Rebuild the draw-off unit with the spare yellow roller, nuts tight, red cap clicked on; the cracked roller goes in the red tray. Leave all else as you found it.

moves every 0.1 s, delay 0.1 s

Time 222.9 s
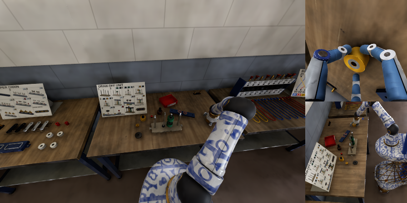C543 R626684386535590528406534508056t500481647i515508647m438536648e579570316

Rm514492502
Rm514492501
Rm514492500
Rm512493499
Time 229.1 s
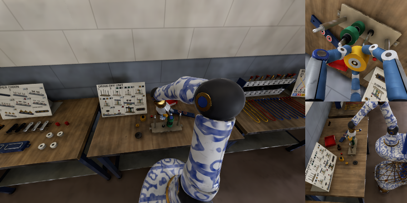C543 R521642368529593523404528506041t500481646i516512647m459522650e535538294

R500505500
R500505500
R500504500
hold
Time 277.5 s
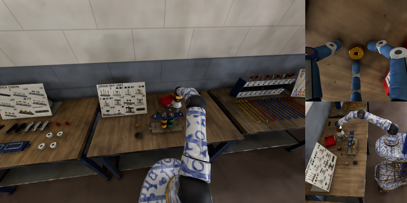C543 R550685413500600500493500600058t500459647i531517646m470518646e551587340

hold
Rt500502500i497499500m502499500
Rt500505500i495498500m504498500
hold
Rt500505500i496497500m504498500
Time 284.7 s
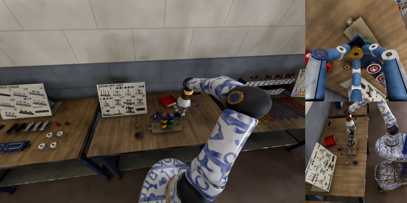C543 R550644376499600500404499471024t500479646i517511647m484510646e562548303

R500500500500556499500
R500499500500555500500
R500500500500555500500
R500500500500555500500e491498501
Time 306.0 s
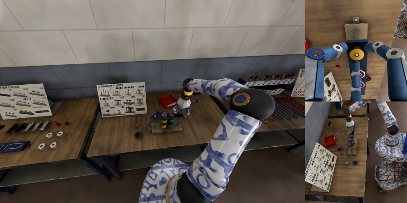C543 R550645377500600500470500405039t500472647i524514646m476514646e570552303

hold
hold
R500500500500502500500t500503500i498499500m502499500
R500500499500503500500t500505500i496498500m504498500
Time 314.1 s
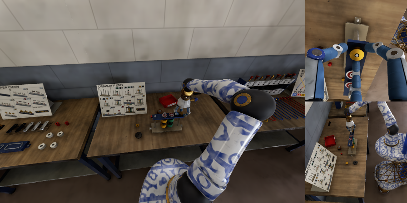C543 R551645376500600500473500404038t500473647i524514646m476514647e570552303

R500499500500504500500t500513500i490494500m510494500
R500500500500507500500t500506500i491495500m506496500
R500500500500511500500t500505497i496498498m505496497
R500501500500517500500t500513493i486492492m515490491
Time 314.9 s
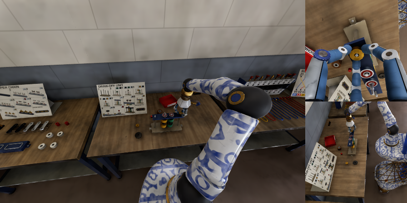C543 R551646376500600500418500443023t500482647i518510646m483511646e563549303

R499499500500554500500t500521489i475487484m524485484
R499499500500553500500t500522488i474486483m525484483
R499499501500553500500
R499499501500554500500
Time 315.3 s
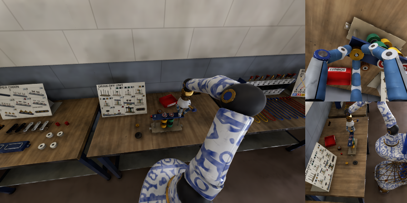C543 R551645376500600500402500519023t500482647i517509646m483510646e558547303

R499499501500554500500
R499499501500554500500
R499499501500554500500
R499499502500553500500
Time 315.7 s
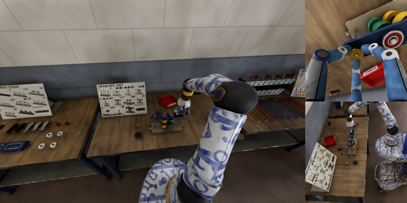C543 R551646376500600500445500583023t500482647i517509646m483510646e552545304

R499499502500554500500
R499499502500554500500
R500499502501553499500
R500499502501554499500
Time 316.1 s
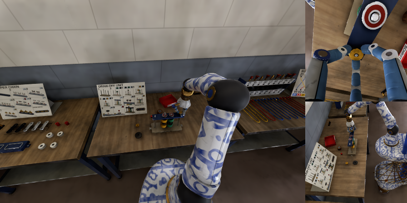C543 R551646376500600500520500598023t500481647i517509646m482510646e547544304

R500499502500554500500
R500499502500551500500e494499501
R500499501500541500500
R500499501501530500500
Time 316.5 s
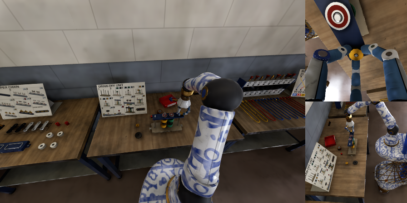C543 R550646376500600500580500560023t500481647i517509646m482510646e544544305

R500499501501525500500
R500499501500524499500
R500499501500524500500
R500499501500524500500
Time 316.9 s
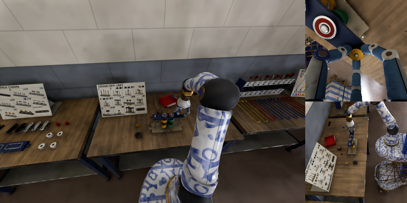C543 R550646376500600500596500528023t500481647i518508646m483511646e542544305

R500499501500523500500
R500499501500523500500i473490484m523481484
R500499501500524499500t500520490i476494487m519480486
R500499501500524499500t500521489i473495486m520477485
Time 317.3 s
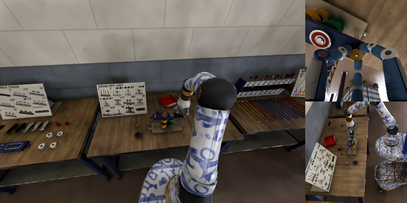C543 R550646376500600500600500494023t500482646i519504645m484514646e540544306

R501499501500524500500i471496484m521476483
R501499500500524500500
R501499500500524500500i470497484m521476483
R501499500500523500500
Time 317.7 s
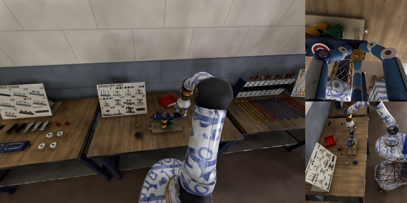C543 R550646376500600500592500460022t500483646i519504645m484514646e539544306

R501499500500518500500i469499484m521475483
R501499500500512499500
R501499499500509499500i469501484m520474483
R500499499500508500500
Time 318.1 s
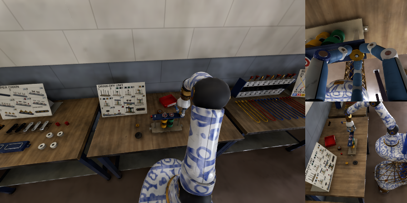C543 R551646377500600500582499443022t500482646i516507645m483514647e537544306

R499499499500508500500i472498485m521472482
R499499498500509500500
R499499498500509500500i473498486
R499500498500509500500m520470481
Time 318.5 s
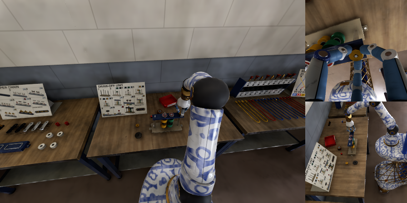C543 R551646377500600500575500434022t500482646i516508645m483515647e537544306

R500500499500498500500
Ri473500487m519469481
R499499499
hold
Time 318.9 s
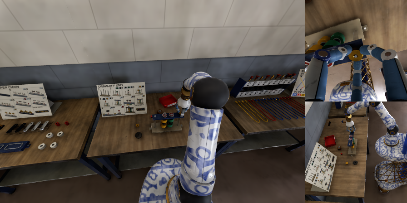C543 R551646377501600500576499435022t500482646i515508645m482514647e537544306

hold
Rt500513494i486496493m516481489
Rt500502499i497500499m502496499
R499499499t500499500i500501500m499500500
Rt500499500i500502500m498500500
Rt500499500i501502500m498500500
Rt500498500m498500500
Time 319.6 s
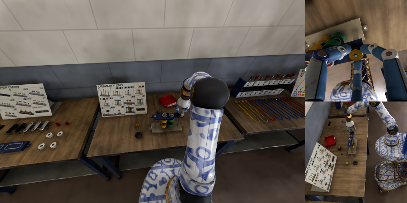C543 R551645377500600500576500435027t500480647i518509646m481516647e537544306

Rt500491500i506505500m493502500
Rt500489499i510508500m491502499
Rm494500499
Rt500496500i505503501
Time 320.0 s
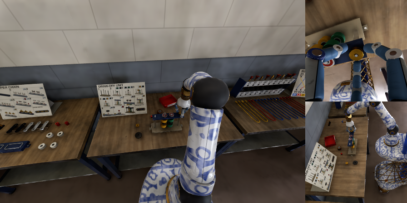C543 R551645377500600500576500435045t500470646i525515646m473517647e537544306

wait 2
R500499500
hold
R500498500
R500498500
R500495500
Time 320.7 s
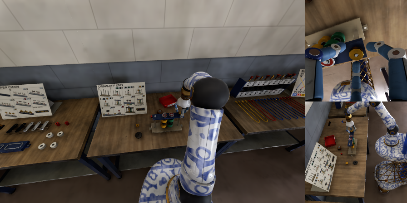C543 R551645377500600500576500435047t500469647i527516647m473516646e537544306

R500487500
R496479500500497500500
R487472499500490500500
R475472499500482500500
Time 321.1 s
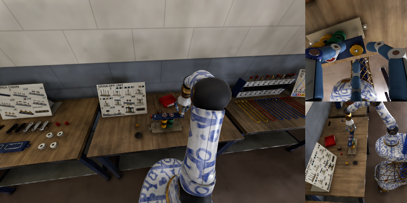C543 R550639377500600500578500438047t500469647i527516647m473516646e536542303

R461480499500473500500
R452488499499467500500
R447495499499464500500
R446498499500463501500
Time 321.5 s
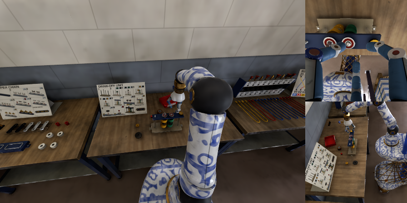C543 R533631376501600500597499474047t500469647i527516647m473516646e532540300

R446500499500464501500
R447501499500464501500
R446502499500464501500
R446504499500463500500
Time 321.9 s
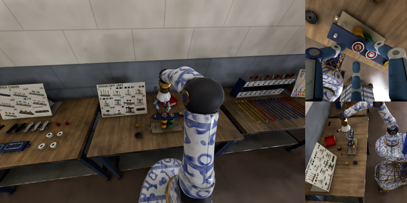C543 R510631376500600500596500528047t500469647i527516647m473516646e527541301

R448509499500464500500
R450516499500464501500
R453523499500463501500
R456528499500463501500
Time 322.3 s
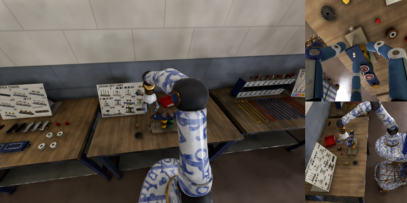C543 R487636375501600500568500574047t500469647i527516647m473516646e521546308

R459533499500464501500e489519523
R462535499500465501500
R467533500500469501500
R472528500501474501500
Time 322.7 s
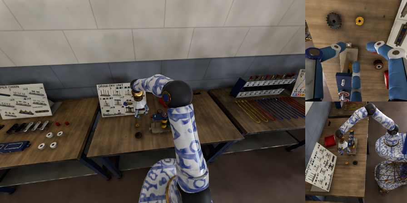C543 R470650375501600499521501598047t500469647i527516647m473516646e515555317

R481520500501481501500
R488512499500488501500
R495505500500495500500
R499501500
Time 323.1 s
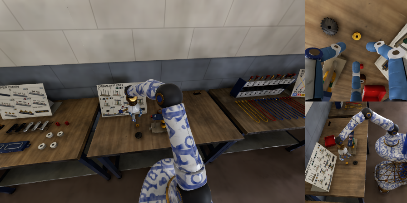C543 R463658374500600499497501600047t500469647i527516647m473516646e512559321

hold
hold
hold
R501507500
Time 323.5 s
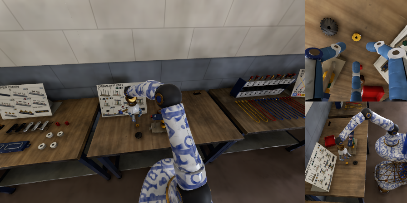C543 R463658375500600500496500600047t500469647i527516647m473516646e512559321

R501516500
R502527501
R502536502
R502539502
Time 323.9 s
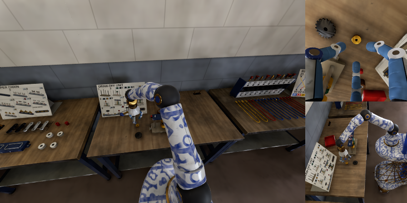C543 R463668375500600499497501600047t500469647i527516647m473516646e511563324

R503538501
R502532500
R501524500
R501517500
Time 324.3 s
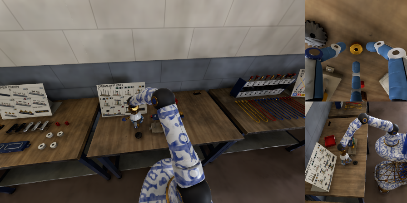C543 R464682375501600499497501600047t500469647i527516647m473516646e508570329

R500511500
R500506499
R500502500
hold
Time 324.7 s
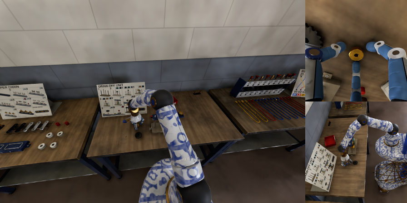C543 R464685375500600500497500600047t500469647i527516647m473516646e508571329

hold
Rt500503500i497498500m502499500
Rt500505500i496497500m504497500
Rt500505500i496497500
Rt500505500i495497500m504497500
Rt500505500i495498500m504498500
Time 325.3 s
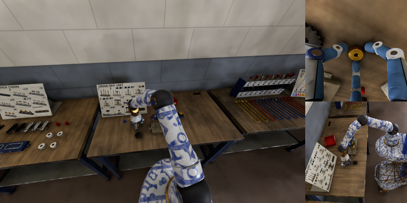C543 R464685375500600500497500600038t500474647i523513647m476514646e508571329

Rt500505500i495498500m504498500
Rt500505500i495498500m504498500
Rt500505500i495497500m504498500
Rt500505500i496497500m501499500
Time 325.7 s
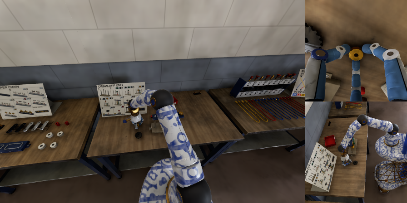C543 R464685375500600500497500600028t500479647i518511647m480512647e508571329

Rt500502499i497498499m502498499
Rt500505497i493496496m507496497
Rt500509495i489493493m512493494
Rt500507497i492495496m510495496
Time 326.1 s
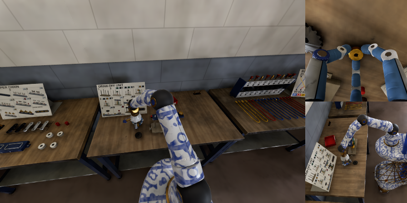C543 R464685375500600500497500600025t500481646i516510646m481511646e508571329

Ri492495496m509495496
hold
hold
R500490500
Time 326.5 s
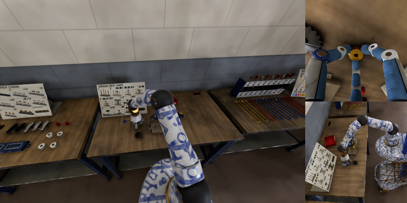C543 R464685375500600500497500600025t500481646i516510646m481511646e508571329

R500480500
R500468499
R500459499
R501454499500499500500
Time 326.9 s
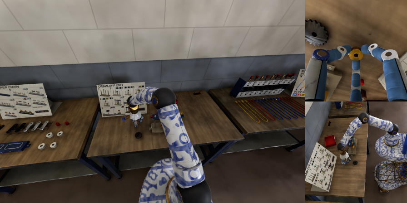C543 R464673375500600500496500600025t500481646i516510646m481511646e510565325

R503455500500495500500t500508496i490494495m511494495e513481489
R507461499500482500500t500509496i489493494m512494494
R512466499499468500500m512493494
R515475498499461500500t500509496i488493494
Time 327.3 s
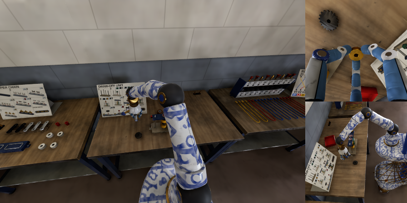C543 R467656375500600500472500596024t500481646i516510646m481511646e516557321

R516481498499458500500
R516485498500457500500
R516486498500457500500
R516485498500457499500
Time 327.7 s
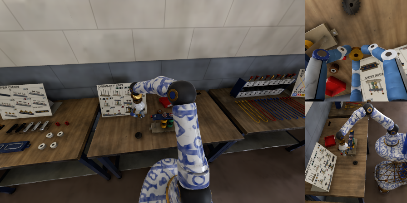C543 R474649374499600500421499561024t500481646i516510646m481511646e525554319

R516485498499458499500
R516486498499457500500e520498498
R516486498500457500500e521498497
R517486498500457500500e520497496
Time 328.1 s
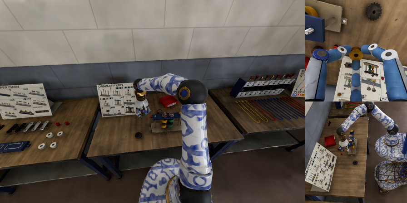C543 R480643373500600500400500502024t500481646i516510646m481511646e533552317

R517488497500458500500e519497497
R517490497499457500500
R519492498500457500500
R520494497500457500500
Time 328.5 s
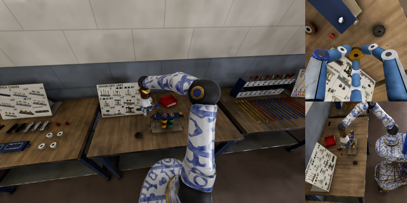C543 R488639372500600500418500443024t500481646i516510646m481511646e542551315

R520496497500457499500
R521498497499456499500
R521500498499458500500
R520501497500461500500e524506499
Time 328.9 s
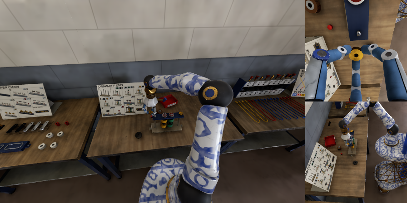C543 R497638371500600500468500405024t500481646i516510646m481511646e550552314

R517503497500466500500
R512506499500476500500
R506509499499486500500
R503507499500494500500
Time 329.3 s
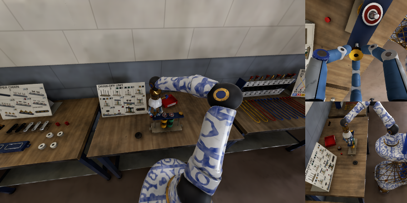C543 R502640370500600500504500400024t500481646i516510646m481511646e557554315

hold
hold
hold
hold
R500502500
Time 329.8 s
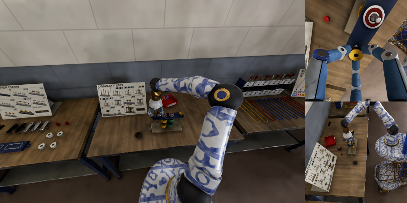C543 R502641370500600500506500400024t500481646i516510646m481511646e558554314

R500504500
R500505501i489493494m513494495
R500505500
R500505500
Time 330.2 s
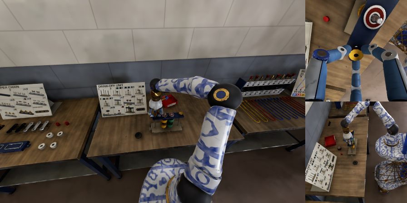C543 R502643371500600500506500400024t500481646i516510646m481511646e557555315

R500505500
hold
hold
hold
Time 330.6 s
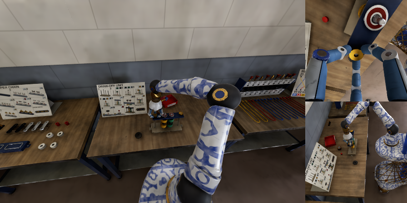C543 R502644370500600500506500400024t500481646i517510646m482511646e557555316

R500500500500503500500t500511495i485492492m515491492
R500500500500508500500t500512495i484491492
R500500499500515500500
R499500499500523500500i484491491
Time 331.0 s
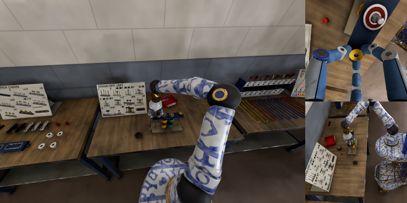C543 R502644370500600500498500400024t500481646i517509646m482511646e556555315

R499500499500536500500
R499500499500547500500
R499500499500552500500
R499500500500554500500i483493491
